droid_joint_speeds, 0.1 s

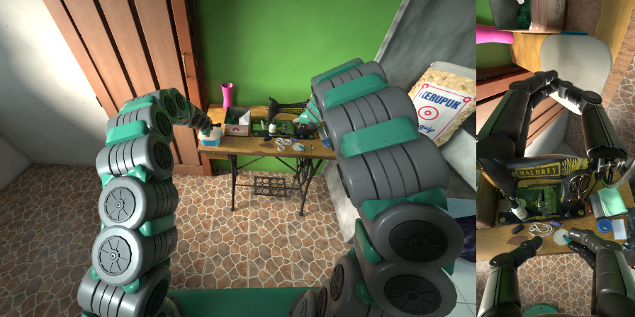R joints 25 10 -17 23 68 8 45, 789 -329 951, 64 -8 -77, -14 -99 -1, 39, tips 0 -29 145, 12 28 147, -12 28 147. L joints -19 17 13 19 -47 3 30, 889 144 852, 68 -6 -73, -73 6 -68, 0, tips 0 0 142, 12 -4 146, -12 -4 146. Camera 31 -1 1493, 70 -1 -71, -2 -100 0

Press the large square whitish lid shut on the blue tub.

[0.00, 0.00, 0.00, 0.00, 0.00, 0.00, 0.00, 0.69, 0.000, 0.000, 0.000, 0.000, 0.000, 0.000, 0.000, 0.000, 0.000, 0.59, -0.15, -0.42, 0.21, -0.21, -0.10, 0.65, 0.97, 0.000, 0.051, 0.005, 0.000, -0.052, 0.004, 0.000, -0.048, 0.003]
